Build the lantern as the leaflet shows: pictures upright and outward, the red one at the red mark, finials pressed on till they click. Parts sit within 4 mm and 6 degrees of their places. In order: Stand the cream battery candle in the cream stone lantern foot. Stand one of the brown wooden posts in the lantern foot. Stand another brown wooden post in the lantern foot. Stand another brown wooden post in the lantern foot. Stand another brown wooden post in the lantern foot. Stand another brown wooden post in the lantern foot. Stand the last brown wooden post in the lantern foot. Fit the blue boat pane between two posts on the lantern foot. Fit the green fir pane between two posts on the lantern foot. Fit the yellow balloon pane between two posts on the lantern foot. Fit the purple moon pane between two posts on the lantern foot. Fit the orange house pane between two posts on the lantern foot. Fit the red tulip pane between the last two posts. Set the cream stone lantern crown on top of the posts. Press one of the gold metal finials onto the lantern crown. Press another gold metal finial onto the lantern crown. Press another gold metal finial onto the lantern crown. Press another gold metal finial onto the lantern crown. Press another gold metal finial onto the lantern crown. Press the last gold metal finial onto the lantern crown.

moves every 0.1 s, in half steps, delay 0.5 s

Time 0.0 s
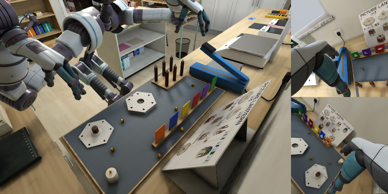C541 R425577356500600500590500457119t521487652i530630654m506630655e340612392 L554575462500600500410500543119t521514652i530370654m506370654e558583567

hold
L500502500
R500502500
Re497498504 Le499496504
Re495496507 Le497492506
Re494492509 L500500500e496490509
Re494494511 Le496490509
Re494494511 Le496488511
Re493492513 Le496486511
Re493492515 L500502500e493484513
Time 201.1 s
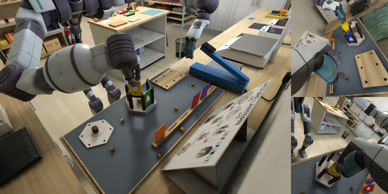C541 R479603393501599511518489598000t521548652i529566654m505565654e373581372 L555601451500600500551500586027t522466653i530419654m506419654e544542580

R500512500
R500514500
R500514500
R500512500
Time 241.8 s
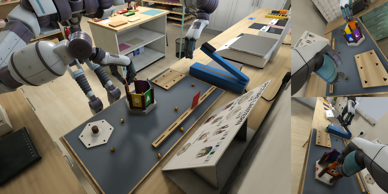C541 R469608404512599503595488528000t522549653i531566654m506567654e330582372 L554601451500600500551500586026t521465653i530419654m506419655e544540580

R500512500t503519493
R502512500
R502512500
R500512500
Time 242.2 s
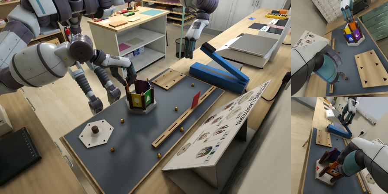C541 R469610404512599502595488528000t522549653i531566654m506567654e330583372 L554601451500600500551500586026t521465653i530419654m506419655e544540580

R498512500
R498512500
R500510500
R500510498
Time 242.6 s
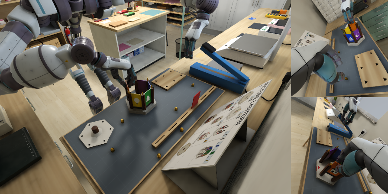C541 R469613404511599503595488529000t522549653i531566654m506567654e329583372 L554601451500600500551500586026t521465653i530419654m506419655e544540580

R500510500
R500512500
R500512500
R500514500
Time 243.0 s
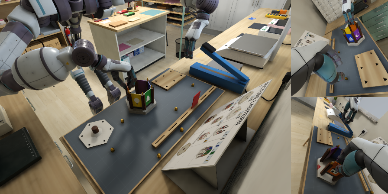C541 R469615404512599502595488529000t522549653i531566654m506567654e329584373 L554601451500600500551500586026t521465653i530419654m506419655e544540580

R500512500
R500512500
R500512500
R500514500
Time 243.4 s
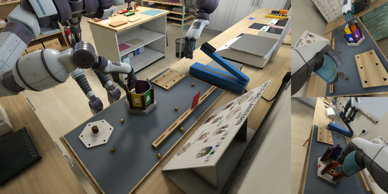C541 R469617404512599502595488529000t522549653i531566654m506567654e329585373 L554601451500600500551500586026t521465653i530419654m506419655e544540580

R500514500
R500512500
R500500500
hold
